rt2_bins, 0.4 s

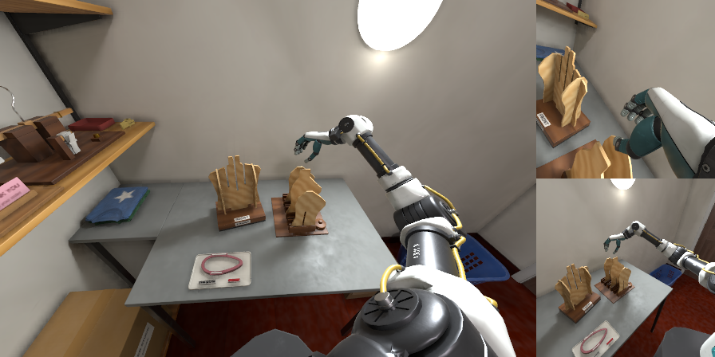R 527 -513 331, 26 28 -93, 94 15 31, 37, tips 15 21 124, 21 73 125, 4 73 125, -13 73 121, -28 75 109. Base. Head -33 36. Camera 79 -54 696, 66 -44 -61, -54 -84 1

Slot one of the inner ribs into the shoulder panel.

0 126 107 120 164 143 101 154 128 127 128 128 129 128 128 128 128 128 129 128 128 129 128 128 128 128 128 128
